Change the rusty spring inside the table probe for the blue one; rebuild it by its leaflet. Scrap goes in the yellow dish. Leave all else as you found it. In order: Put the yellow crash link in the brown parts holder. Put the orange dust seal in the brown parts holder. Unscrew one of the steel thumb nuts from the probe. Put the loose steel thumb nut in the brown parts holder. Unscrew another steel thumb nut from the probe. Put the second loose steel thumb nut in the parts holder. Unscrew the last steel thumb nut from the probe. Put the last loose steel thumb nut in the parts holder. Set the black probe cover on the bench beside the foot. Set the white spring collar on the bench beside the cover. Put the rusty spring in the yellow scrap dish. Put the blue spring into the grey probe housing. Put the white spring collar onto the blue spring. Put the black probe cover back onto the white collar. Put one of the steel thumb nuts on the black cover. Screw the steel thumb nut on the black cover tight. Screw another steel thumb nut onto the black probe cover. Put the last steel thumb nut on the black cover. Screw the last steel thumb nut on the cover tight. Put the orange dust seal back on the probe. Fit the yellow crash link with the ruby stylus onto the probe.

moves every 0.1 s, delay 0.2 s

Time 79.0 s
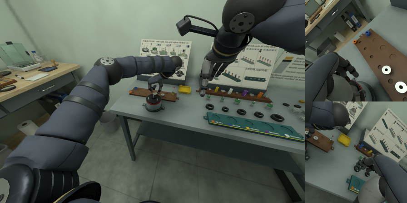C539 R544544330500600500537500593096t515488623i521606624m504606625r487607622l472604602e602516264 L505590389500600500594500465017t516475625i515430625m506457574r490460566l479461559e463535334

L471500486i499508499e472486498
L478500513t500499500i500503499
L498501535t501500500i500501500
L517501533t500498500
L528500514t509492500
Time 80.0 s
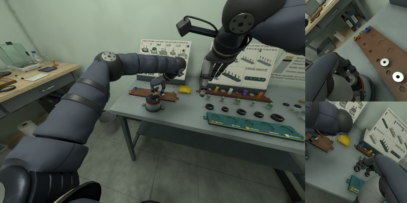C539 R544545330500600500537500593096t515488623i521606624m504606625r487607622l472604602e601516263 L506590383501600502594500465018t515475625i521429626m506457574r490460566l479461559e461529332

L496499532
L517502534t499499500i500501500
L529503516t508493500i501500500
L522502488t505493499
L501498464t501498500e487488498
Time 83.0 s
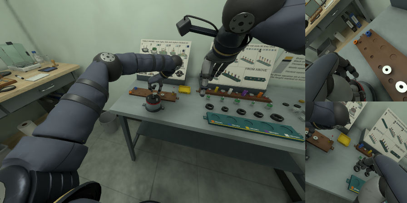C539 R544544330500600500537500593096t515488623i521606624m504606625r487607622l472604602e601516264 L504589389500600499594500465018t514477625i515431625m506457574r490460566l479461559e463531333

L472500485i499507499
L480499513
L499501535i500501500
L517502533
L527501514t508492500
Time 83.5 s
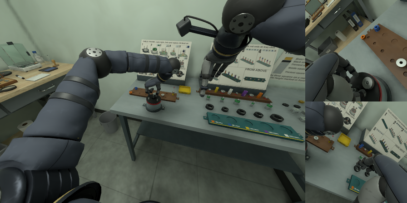C539 R544544330500600500537500593096t515488623i521606624m504606625r487607622l472604602e602516265 L499589382501600501594500465018t515476624i515430625m506457574r490460566l479461559e454528334

L521501486t504495500
L502499464t501499500e487487498
L482498468
L472500485
L479499513i500504499
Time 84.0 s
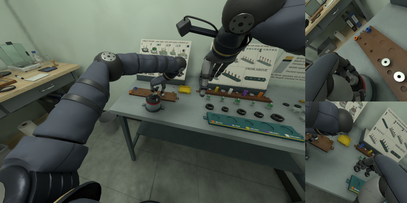C539 R544545330500600500537500593096t515488623i521606624m504606625r487607622l472604602e601516264 L506589382500600501594501465020t516475624i516424626m506457574r490460566l479461559e461529333

L499500536i500501500
L517502533t500499500
L528501514t508492500
L521501486t504494500
L502499464t501499500e486488498
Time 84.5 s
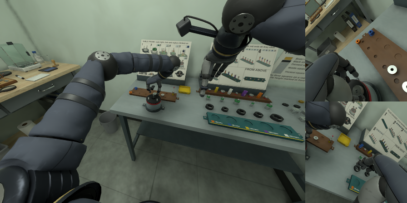C539 R544544330500600500537500593096t515488623i521606624m504606625r487607622l472604602e601516265 L501589389500600500594500465022t512480624i515430625m506457574r490460566l479461559e460531334

L482498468e470486499
L472500486i499508499e469492500
L479499513
L499501535i500501500
L517502533t500499500
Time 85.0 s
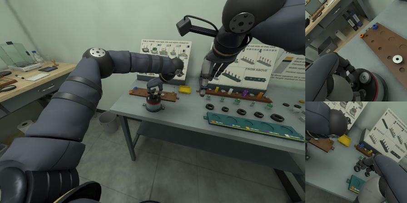C539 R544544330500600500537500593096t515488623i521606624m504606625r487607622l472604602e602516265 L500589379500600501594500465018t516476624i515430626m506457574r490460566l479461559e455527334

L528501514t509492500
L521501486
L502499464t501499500e486489499
L487498468e475487499
L485500487t499500500
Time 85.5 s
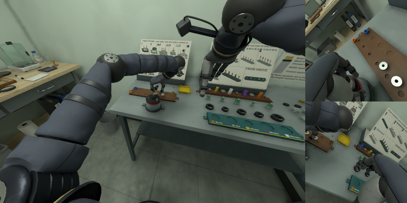C539 R544545330500600500537500593096t515488623i521606624m504606625r487607622l472604602e601516264 L507590386500600499594500465017t516476624i515430626m506457574r490460566l479461559e464531333

L491499507i499505499
L499500514i500502500
L503501511i500501500
hold
hold
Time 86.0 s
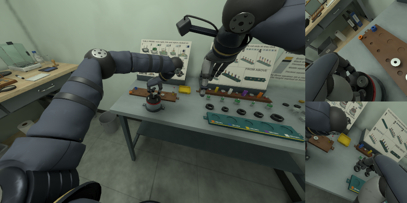C539 R544544330500600500537500593096t515488623i521606624m504606625r487607622l472604602e601516264 L502589382500600500594500465017t515476624i515431625m506457574r490460566l479461559e457528333

hold
L500500501
hold
hold
L493500502
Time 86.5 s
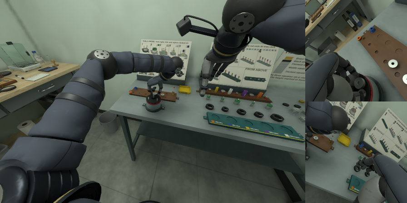C539 R544544330500600500537500593096t515488623i521606624m504606625r487607622l472604602e601516264 L502589383500600500594500465017t515476624i515431626m506457574r490460566l479461559e458529334

L487500506
L493500515
L503500520
L517501511t502491499
L526501494
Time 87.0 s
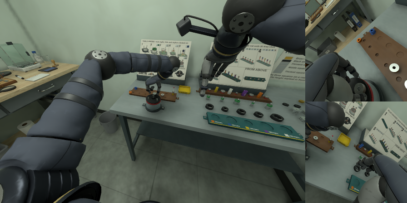C539 R544544330500600500537500593096t515488623i521606624m504606625r487607622l472604602e601516265 L500589386500600500594500465024t513483625i515431626m506457574r490460566l479461559e457530334

L514499473t501499500e501492498
L492499462t500501500e476485499
L474499476
L472499498
L488499525499499500500
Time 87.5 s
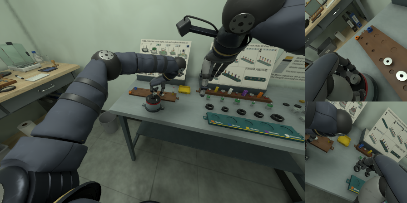C539 R544545330500600500537500593096t515488623i521606624m504606625r487607622l472604602e601516264 L504590381500600501594501465020t515475624i516423627m506457574r490460566l479461559e459528333

L509501538
L524501524
L526501501t509490500
L512500474t502497500e500493498
L491499462e475485499
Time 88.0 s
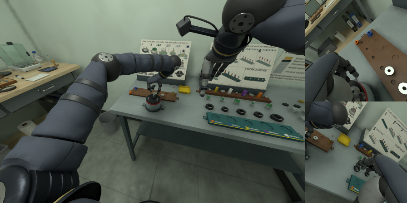C539 R544544330500600500537500593096t515488623i521606624m504606625r487607622l472604602e601516264 L503589389500600499594500466020t514478624i515431626m506457574r490460566l479461559e462531334

L475499476t499501500
L473499498i499507499
L489500525
L509501538
L524501525t505496500
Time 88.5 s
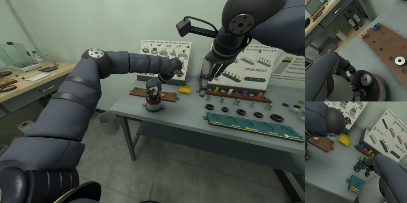C539 R544544330500600500537500593096t515488623i521606624m504606625r487607622l472604602e602516265 L499589380500600500594500466018t516476624i515430626m506457574r490460566l479461559e454528334

L526501501t508491500
L512500474t502497500e500492497
L491499462
L475499475t499501500
L474498498
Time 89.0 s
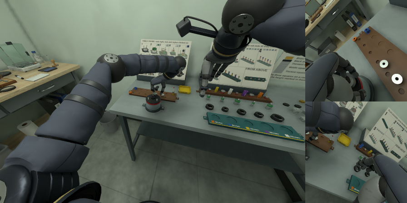C539 R544545330500600500537500593096t515488623i521606624m504606625r487607622l472604602e601516264 L507590384500600500594500466017t516475625i516429626m506457574r490460566l479461559e463530333

L489500526
L509501538
L523501524t505496500
L526501501t508491499e527502497
L512500475t502497500e500493498
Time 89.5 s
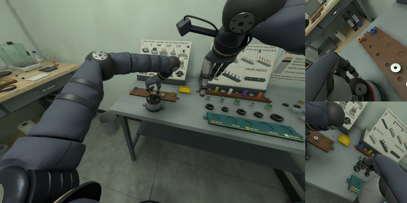C539 R544544330500600500537500593096t515488623i521606624m504606625r487607622l472604602e602516265 L501589387500600499594499465025t509483625i515431626m506457574r490460566l479461559e459531335

L492498462e475487499
L476499475t499501500i499501499
L473499498i499507499
L488500525i500502500
L509501538
